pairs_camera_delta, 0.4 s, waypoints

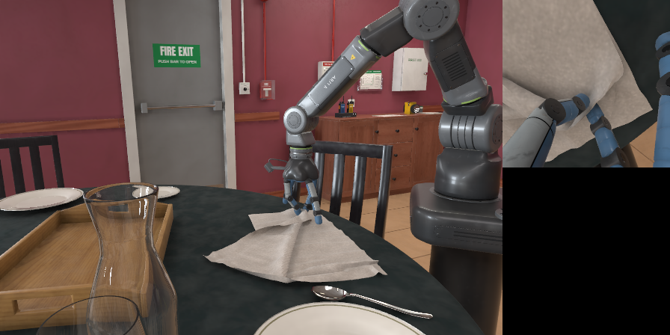R 139 118 980, 2 98 20, 93 -10 35, 0, tips 0 -6 148, 94 0 144, 0 9 151, -92 0 144. Camera 347, -2 -98 -21

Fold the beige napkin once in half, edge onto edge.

position x=-24 y=-55 z=-12 thumb thumb_x=+0 thumb_y=+31 thumb_z=-23 index index_x=-1 index_y=+0 index_z=+0 middle middle_x=+0 middle_y=-45 middle_z=-38 ring ring_x=+2 ring_y=+0 ring_z=+1
